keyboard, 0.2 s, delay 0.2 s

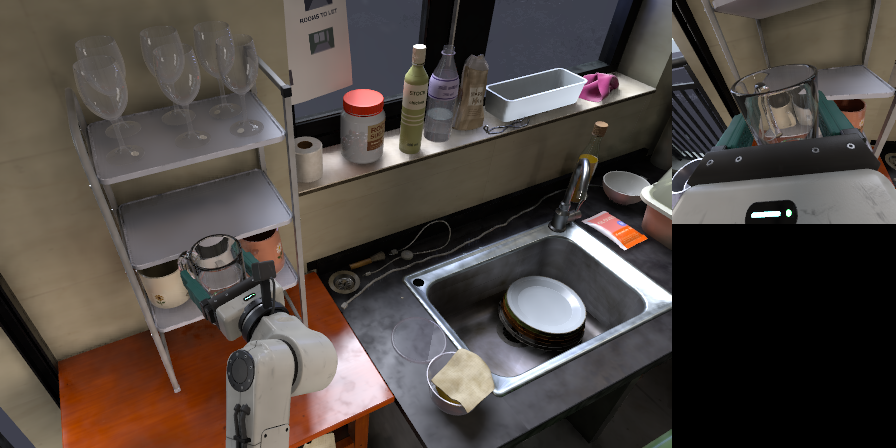R -194 537 535, -64 0 77, 77 0 64, 78. Camera 948, -1 64 76, 100 1 0

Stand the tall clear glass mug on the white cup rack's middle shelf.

> a10 r18 w26 x10
